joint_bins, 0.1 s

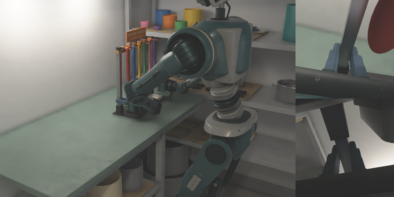R joints 33 56 -75 76 -82 -43 -26, 583 -387 82, 100 5 -1, -5 100 -1, 20. L joints 53 -2 -111 64 -33 -84 -59, 558 -44 80, 100 3 0, 3 -100 0, 20. Torso joints 438. Base. Camera -476 1317 694, 50 -80 -33, -84 -54 0

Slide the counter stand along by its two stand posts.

125 123 130 137 138 123 110 0 130 142 125 143 125 126 130 4 129 128 128 128
